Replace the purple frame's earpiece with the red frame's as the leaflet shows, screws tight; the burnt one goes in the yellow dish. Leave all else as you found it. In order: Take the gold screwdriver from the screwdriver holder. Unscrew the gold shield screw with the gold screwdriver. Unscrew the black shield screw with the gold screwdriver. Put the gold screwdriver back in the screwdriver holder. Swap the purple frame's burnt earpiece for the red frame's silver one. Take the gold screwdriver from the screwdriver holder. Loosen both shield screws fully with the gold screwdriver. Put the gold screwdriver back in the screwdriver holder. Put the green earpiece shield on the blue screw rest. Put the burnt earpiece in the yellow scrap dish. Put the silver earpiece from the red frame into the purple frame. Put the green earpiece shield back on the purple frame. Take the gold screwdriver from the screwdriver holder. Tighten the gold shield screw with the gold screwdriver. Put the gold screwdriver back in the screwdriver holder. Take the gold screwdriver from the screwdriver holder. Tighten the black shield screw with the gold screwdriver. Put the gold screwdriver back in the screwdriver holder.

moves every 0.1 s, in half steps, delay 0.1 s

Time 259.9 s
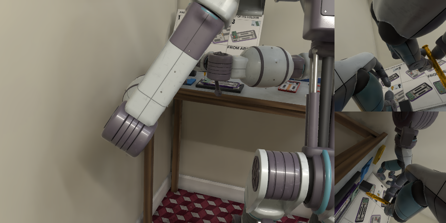C523 R540586595540508591408497540004t521544653i533568655m509569654e653576555 L521594622545536582504591458003t524459633i527425635m509446593e478601456

R500504500
R500504500
R500504500t504514496m499494498
R500506500
hold
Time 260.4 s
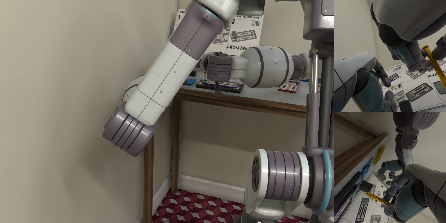C523 R540587595540507591408497540004t521544653i533568655m509569654e653576555 L521594621545536582504591458003t524459633i527425635m509446593e478601456

hold
R503504500500492500500
R506504499499484502500e536484511
R507504500499478502500
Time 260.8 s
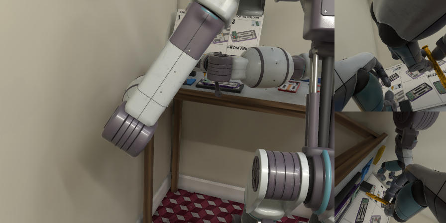C523 R540587595538507592408497538004t521544653i533568655m508569654e655576555 L521594621545536582504591458003t524459633i527425635m509446593e478601456

R507504500500476500500
R507506500498476499500
R506504499498476499500
R507504500500474500500e555464512
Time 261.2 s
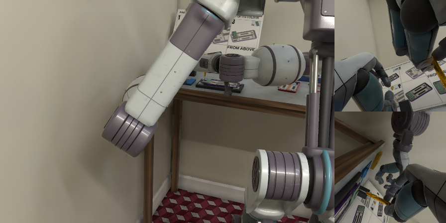C523 R541587595522507597403497523004t521544653i533568655m508569654e665571557 L521594621545536582504591458003t524459633i527425635m509446593e478601456

R507504500499472502500
R506504502497472500500
R506506502498472499500
R507506500500472500500e553458508
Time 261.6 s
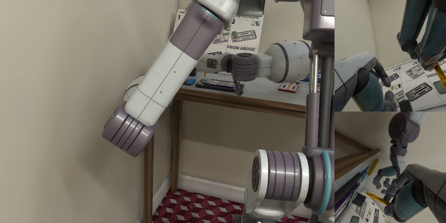C523 R541587595503508600400497504004t521544653i533568655m508569654e676563559 L521594621545536582504591458003t524459633i527425635m509446593e477601456

R509504501500472500500
R508504503498472499500
R508504503498472499500
R506504502498474499500
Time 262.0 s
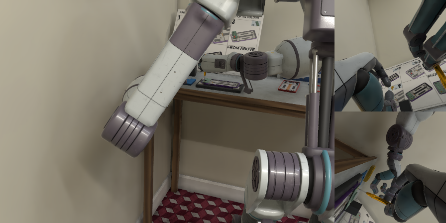C523 R541587595484507598401497484004t521544653i533568655m508569654e686555560 L521594621545536582504591458003t524459633i527425635m509446593e478601456

R506504502498476499500
R503504502500478500500e532478496
R505504503499480502500
R503504502498488499500
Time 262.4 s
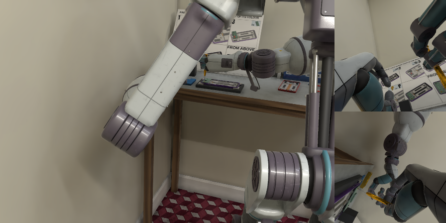C523 R541587595467507594406497467004t521544653i533568655m508569654e694550559 L521594621545536582504591458003t524459633i527425635m509446593e478601456

hold
hold
hold
R502504501499492502500
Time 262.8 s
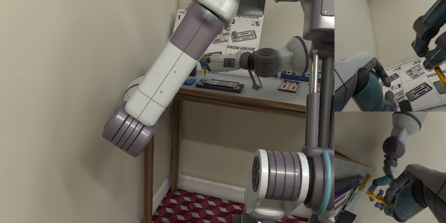C523 R542587595462508592407497462004t521544653i533568655m508569654e696548559 L521594621545536582504591458003t524459633i527425635m509446593e478601456

R503504502499484502500
R506504502500480500500
R506502502500478500500
R505502503500476500500e527518475
